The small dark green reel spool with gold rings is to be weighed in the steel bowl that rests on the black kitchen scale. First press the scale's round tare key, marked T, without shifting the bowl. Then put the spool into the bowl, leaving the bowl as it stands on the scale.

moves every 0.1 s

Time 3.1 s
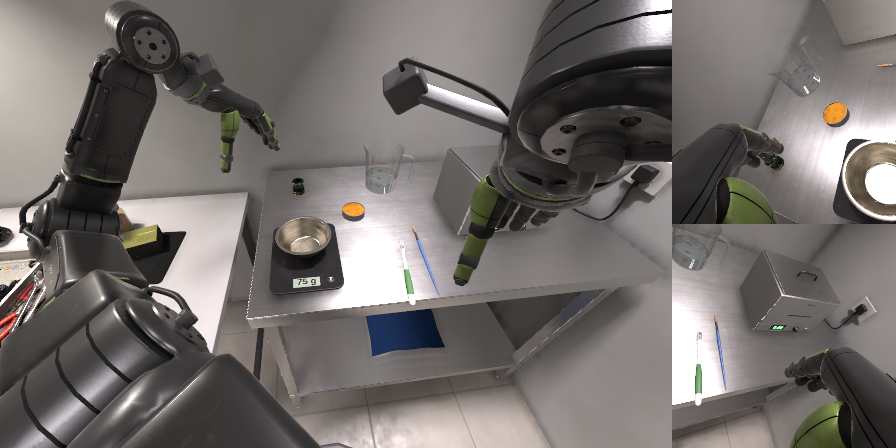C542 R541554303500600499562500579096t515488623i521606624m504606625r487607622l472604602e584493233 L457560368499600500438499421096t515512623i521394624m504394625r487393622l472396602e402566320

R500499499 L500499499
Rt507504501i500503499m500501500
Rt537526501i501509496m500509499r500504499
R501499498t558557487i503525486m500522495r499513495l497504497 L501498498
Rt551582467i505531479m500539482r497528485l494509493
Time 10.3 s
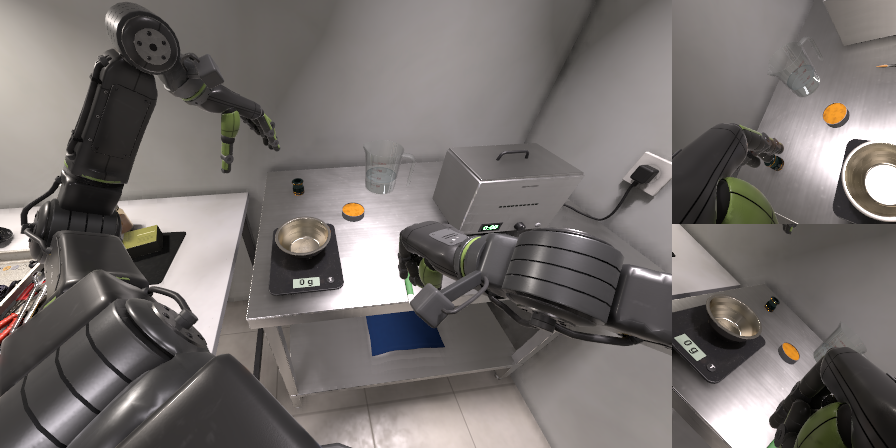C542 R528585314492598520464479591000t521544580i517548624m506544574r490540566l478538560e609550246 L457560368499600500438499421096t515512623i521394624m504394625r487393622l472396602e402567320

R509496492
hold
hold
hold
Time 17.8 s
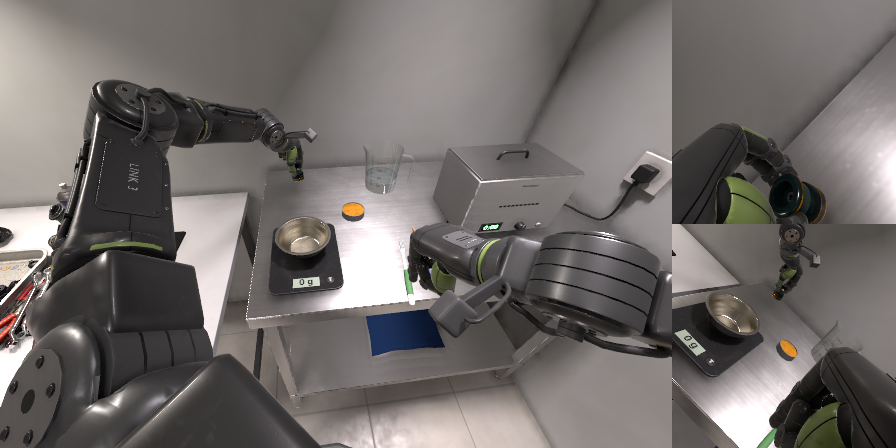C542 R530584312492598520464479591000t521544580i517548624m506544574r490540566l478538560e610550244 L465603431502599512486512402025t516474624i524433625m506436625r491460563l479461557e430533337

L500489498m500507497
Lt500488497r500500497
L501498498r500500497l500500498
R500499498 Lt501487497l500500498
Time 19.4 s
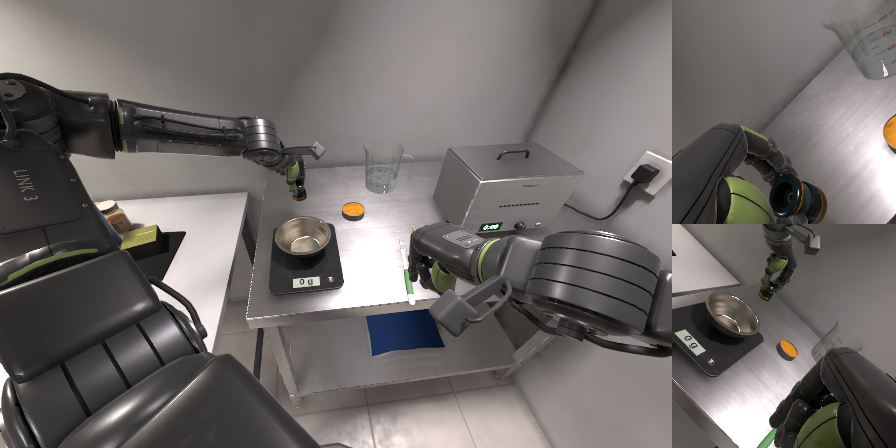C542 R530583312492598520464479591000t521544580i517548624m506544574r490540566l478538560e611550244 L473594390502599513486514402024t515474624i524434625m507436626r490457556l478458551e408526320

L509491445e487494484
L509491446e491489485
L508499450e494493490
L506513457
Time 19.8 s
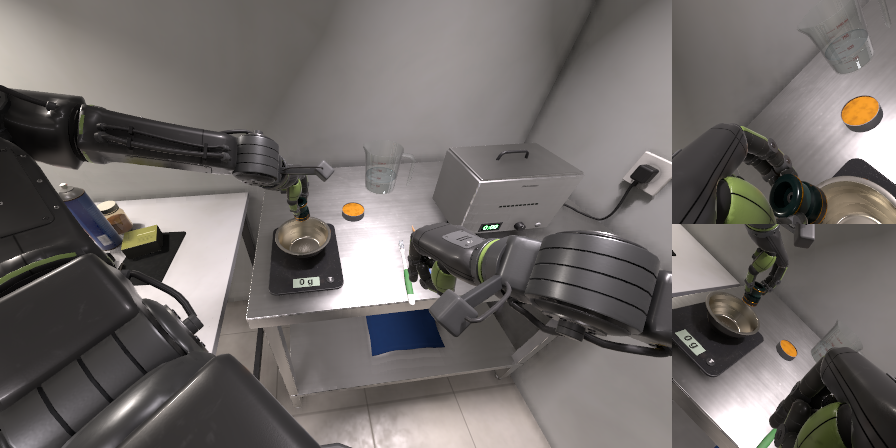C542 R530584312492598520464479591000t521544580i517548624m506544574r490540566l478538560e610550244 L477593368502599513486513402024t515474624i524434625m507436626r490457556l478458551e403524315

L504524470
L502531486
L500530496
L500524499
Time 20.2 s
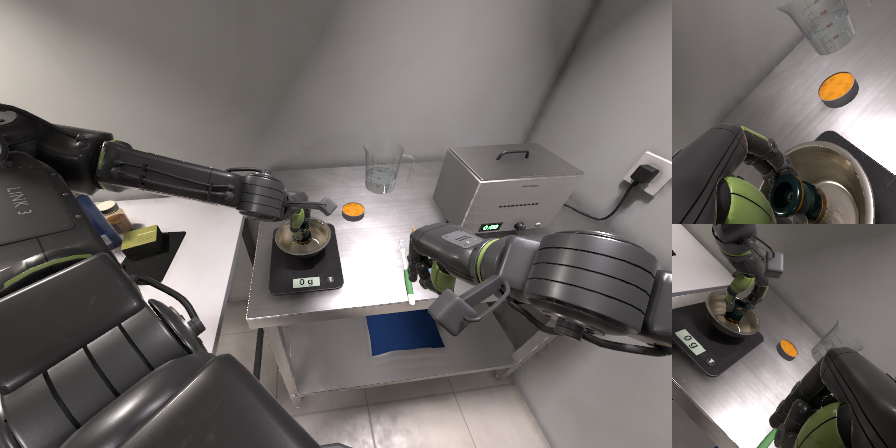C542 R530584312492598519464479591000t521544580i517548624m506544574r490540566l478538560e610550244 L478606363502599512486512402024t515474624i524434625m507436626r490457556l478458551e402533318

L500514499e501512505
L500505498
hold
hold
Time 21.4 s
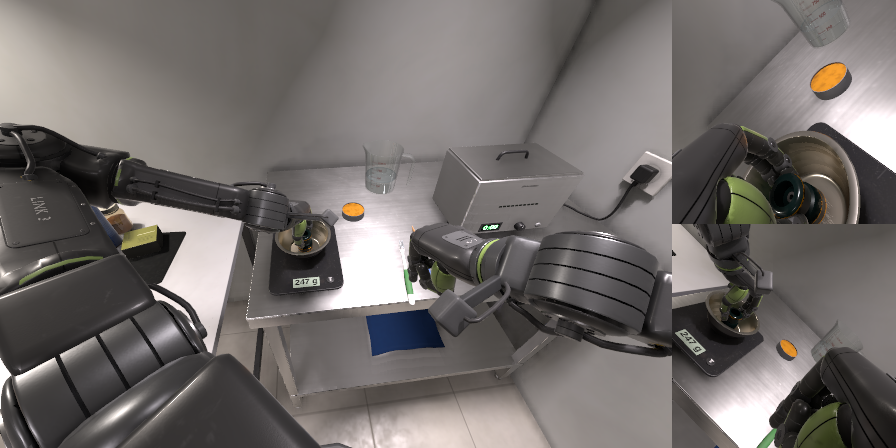C542 R530584312492598520464479591000t521544580i517548624m506544574r490540566l478538560e610550244 L478611363502599512486512402026t515475624i524433625m507435625r490457556l478458551e403540321

Lt500505500i500495500m500495500
Lt500511500i500489500m500486500r500502503l500502504
Lt500507500i500492500m499489500r500503504l500501503
Lr500502506l501502506
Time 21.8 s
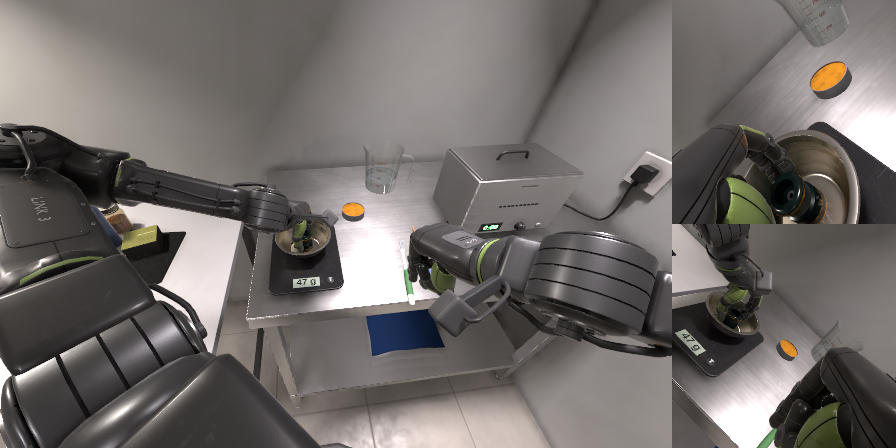C542 R530584312492598520464479591000t521544580i517548624m506544574r490540566l478538560e610550244 L478611363502599512486512402046t515484624i524423625m506423625r490459559l478460554e403540321

Li499499500l500500503
Lr500500503l500500503
Lr500500502l500500502
L501498498r500500502
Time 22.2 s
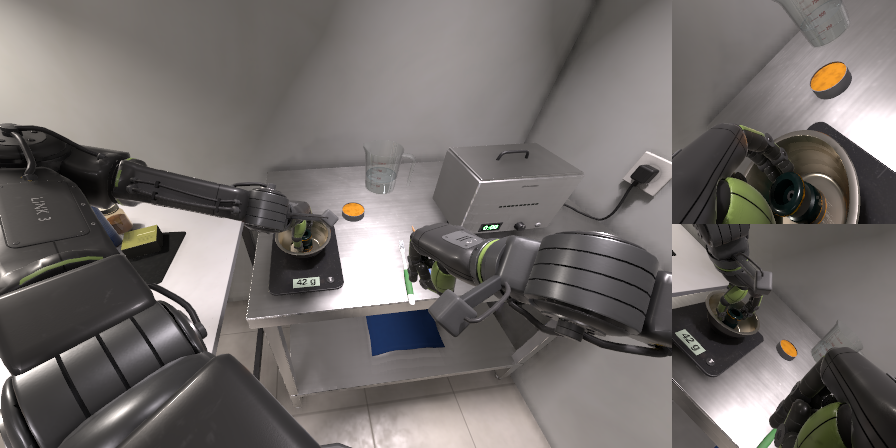C542 R530584312492598520464479591000t521544580i517548624m506544574r490540566l478538560e610550244 L478611363502599512486512402046t515484624i523423625m506422625r490460563l478460558e403540321

L502496497m500501500r500500502
L502491497r500500502l500500501
L501484498
L500474499
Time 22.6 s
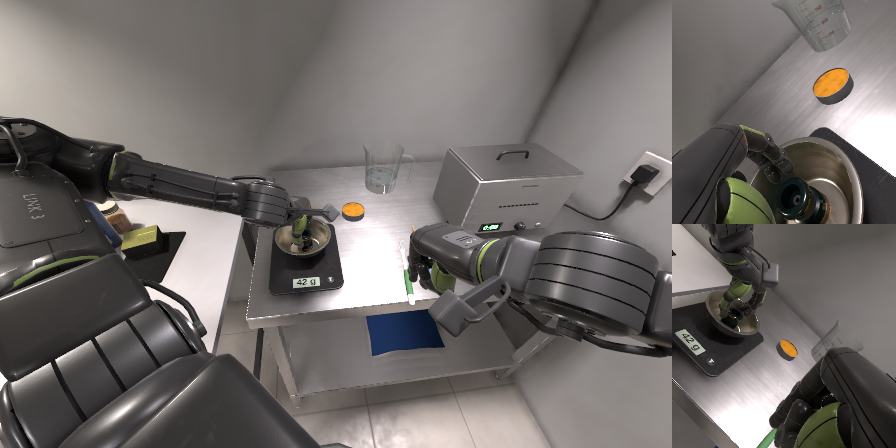C542 R530584312492598519464479591000t521544580i517548624m506544574r490540566l478538560e610550244 L479606363502599512486512402046t515484624i523423625m506423625r490460566l478460559e403537320

L500466499t500503500i500496500m500496500l501501501
L495460501e498466482
L487457504t500506500i500494500m500494500e495462473
L479459508t500510500i500491500m500490500e492466466
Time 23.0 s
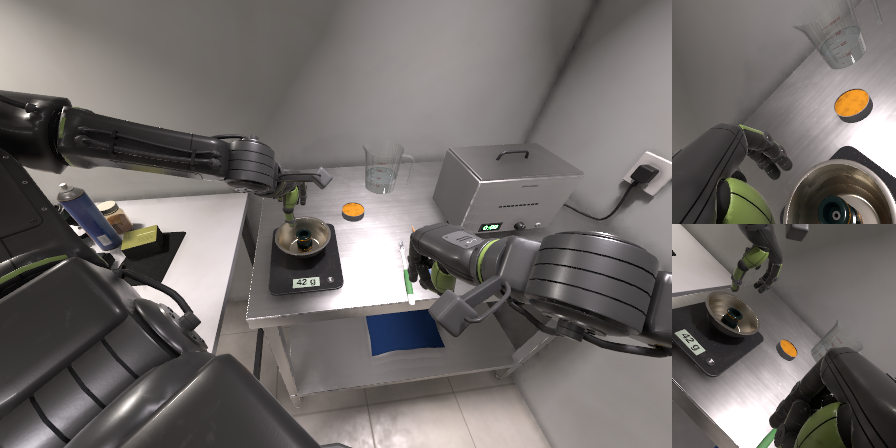C542 R530584312492598520464479591000t521544580i517548624m506544574r490540566l478538560e610550244 L475590364502599512486512402055t515488624i523418625m506418625r490460566l479461560e401523312

L473463510t500505500i500495500m500495500e491472463
L473468510t500512500i500488500m500488500e492478466
L476472509501499500500t500504500i500496500m500496500e494485473
L482479506t500511500i500490500m500490500e496491482
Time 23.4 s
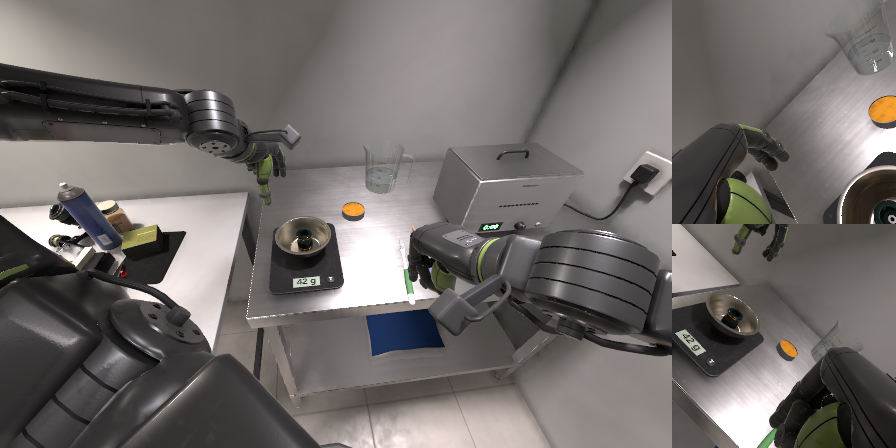C542 R530583312492598520464479591000t521544580i517548624m506544574r490540566l478538560e611550244 L464577369502599512486512402075t515498624i523408625m506408625r490460566l479461560e398513298

L489486504500500500500e498494488
L495493502e499497495
hold
hold
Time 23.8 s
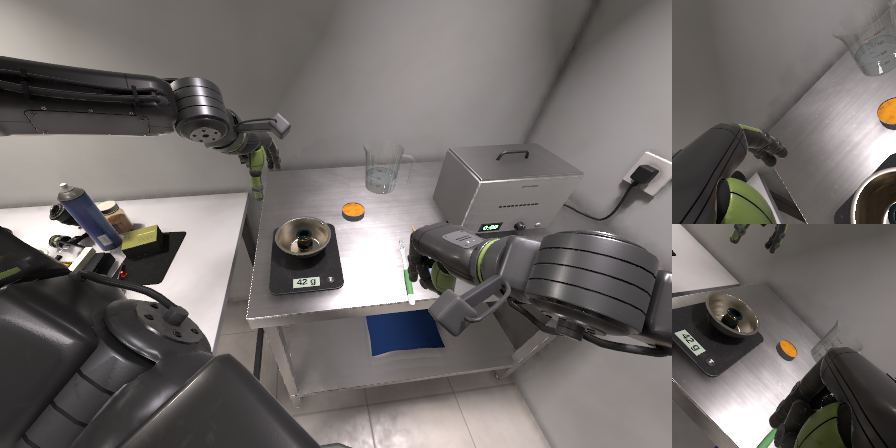C542 R530584312492598520464479591000t521544580i517548624m506544574r490540566l478538560e611550244 L462575370502599512486512402088t515505624i524401625m506402625r490460566l479461560e397512295

hold
hold
hold
hold
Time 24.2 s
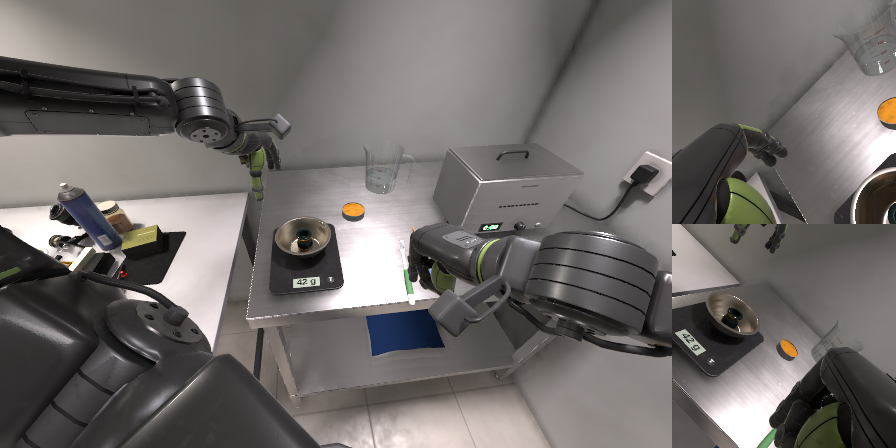C542 R530584312492598520464479591000t521544580i517548624m506544574r490540566l478538560e611550244 L462575370502599512486512402088t515505624i524401625m506402625r490460566l479461560e397512295

hold
hold
hold
hold
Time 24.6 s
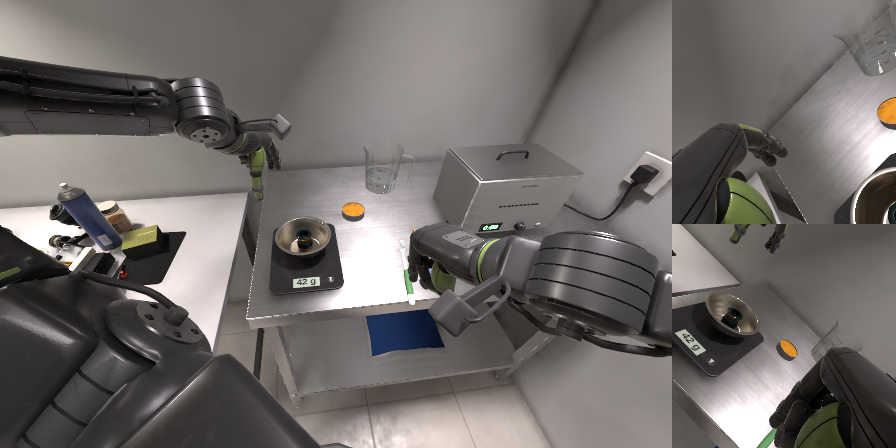C542 R530584312492598520464479591000t521544580i517548624m506544574r490540566l478538560e611550244 L462575370502599512486512402088t515505624i524401625m506402625r490460566l479461560e397512295

done
